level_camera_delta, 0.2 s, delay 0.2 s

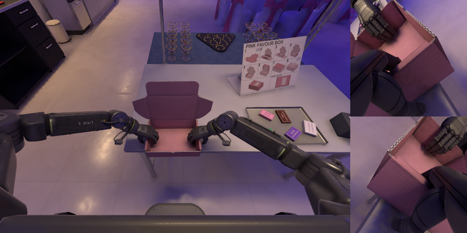R 110 614 301, 0 100 0, -100 0 3, 44, tips 13 11 105, 18 67 106, 3 67 105, -11 68 102, -23 70 92. L -127 606 302, 0 100 -1, -100 0 -4, 44, tips 13 -11 104, 18 -68 105, 4 -67 105, -10 -68 102, -23 -69 92. Base. Head 0 53. Camera 1414, 0 80 60, 100 0 0

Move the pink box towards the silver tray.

R500500499500500500492t500505500i500495500m500495500r500495500l500495500 L500500500500500500492t500495500i500505500m500505500r500505500l500505500 B500500500
